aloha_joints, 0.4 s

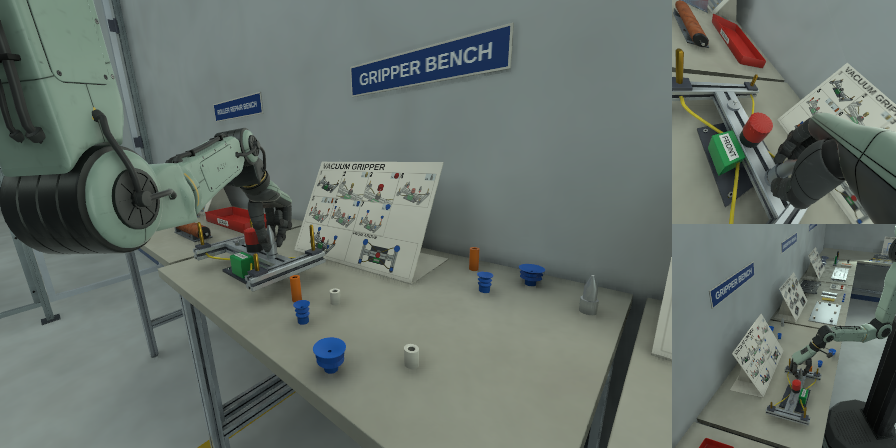R joints -10 -3 105 -6 -66 10, 555 83 951, -1 0 -100, 100 1 -1, 18, tips 19 36 148, 31 74 150, 7 73 149, -13 51 68. Torso joints 841. Base. Camera -126 -319 1193, 92 31 -26, 30 -95 -7
[-0.175, -0.049, 1.831, -0.107, -1.151, 0.180, 0.16, 0.019, 0.036, 0.148, 0.031, 0.074, 0.150, 0.007, 0.073, 0.149, -0.013, 0.051, 0.068, 0.841, 0.000, 0.000, 0.000]

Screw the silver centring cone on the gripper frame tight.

[-0.331, 0.000, 1.777, -0.466, -1.326, 0.809, 0.03, 0.022, 0.053, 0.144, 0.030, 0.067, 0.148, 0.007, 0.066, 0.147, -0.013, 0.051, 0.068, 0.841, 0.000, 0.000, 0.000]
